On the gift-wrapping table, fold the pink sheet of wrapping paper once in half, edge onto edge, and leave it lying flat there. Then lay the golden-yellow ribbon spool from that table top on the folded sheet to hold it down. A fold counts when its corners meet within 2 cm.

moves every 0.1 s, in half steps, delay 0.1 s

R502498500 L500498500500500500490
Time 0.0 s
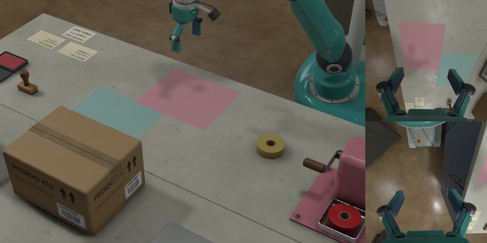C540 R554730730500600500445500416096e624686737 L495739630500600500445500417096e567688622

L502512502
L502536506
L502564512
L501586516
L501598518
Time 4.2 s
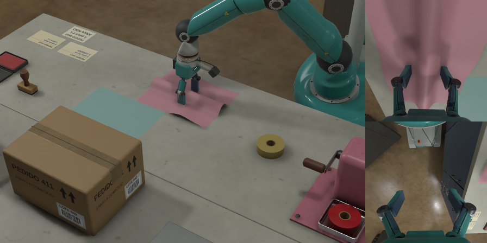C540 R554730731500600500445500416096e624686737 L496791637499600500445500416062e556695622

L502504500500500498490
L500504500500500500490
L502504500500500500490
L502504500500500498490
hold
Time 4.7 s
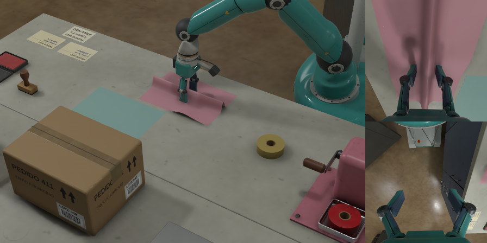C540 R554730731500600500445500416096e624686737 L496790637500600500445500416039e556695622

hold
L500498500500500500493
L500492500
L500488500500500500490
L502482500
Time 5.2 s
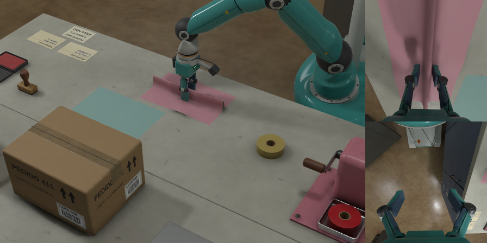C540 R554730730500600500445500416096e624686737 L496790637500600500446500416027e557695622

L502478500500500500490
L500480500500500500490
L500484500500500500493
L502488498500500500495
hold
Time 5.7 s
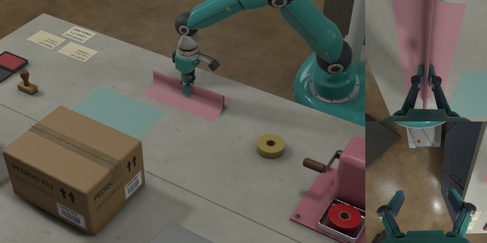C540 R554730730500600500445500416096e624686737 L496785637500600500446500416003e559694622

hold
L500498500
hold
hold
L500486498494500504500
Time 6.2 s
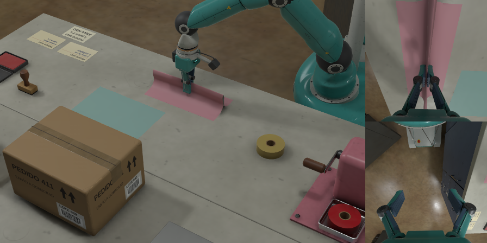C540 R554730730500600500445500416096e624686737 L496785636500600499446499416002e559694622

L500470498486502509500
L500456498480502513500
L500448498475500517500
L500448498473500519500
L500456498471500519500
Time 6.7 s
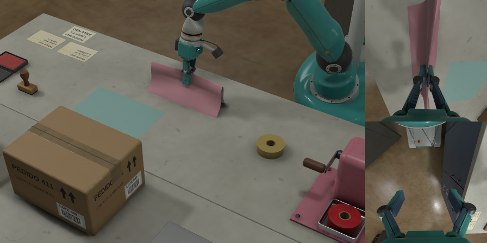C540 R554730730500600500445500416096e624686737 L496774636487597481446477419002e565689625

L500474498471500519500
L500490500471500517500
L502500502471500517500
L502506502471500519500
L502506502471500519500
